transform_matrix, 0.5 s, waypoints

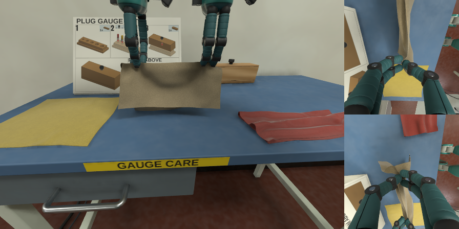R 539 -85 1004, 1 0 -100, -100 1 -1, 0, tips 0 -8 145, 12 4 146, -12 4 145. L 540 82 1004, 1 3 -100, -100 -1 -1, 0, tips 0 10 146, 12 -5 147, -12 -4 147. Base. Head 0 29. Camera 198 0 1043, 88 0 -48, 0 -100 0
right matrix: -0.007 -1.000 0.007 0.539 -1.000 0.007 0.004 -0.085 -0.004 -0.007 -1.000 1.004; gripper: 0.000; thumb: 0.000 -0.008 0.145; index: 0.012 0.004 0.146; middle: -0.012 0.004 0.145
left matrix: 0.013 -1.000 0.013 0.540 -0.999 -0.012 0.033 0.082 -0.033 -0.013 -0.999 1.004; gripper: 0.000; thumb: 0.000 0.010 0.146; index: 0.012 -0.005 0.147; middle: -0.012 -0.004 0.147
base: 0.000 0.000 0.000
head: 0.001 0.499

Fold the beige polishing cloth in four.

right matrix: 0.002 -0.999 0.051 0.542 -1.000 -0.002 0.004 -0.085 -0.004 -0.051 -0.999 1.004; thumb: 0.000 0.012 0.134; index: 0.012 -0.012 0.138; middle: -0.012 -0.009 0.139
left matrix: 0.014 -0.998 0.065 0.544 -0.999 -0.012 0.034 0.082 -0.033 -0.066 -0.997 1.004; thumb: 0.000 -0.013 0.134; index: 0.012 0.011 0.139; middle: -0.012 0.013 0.138
head: 0.002 0.498
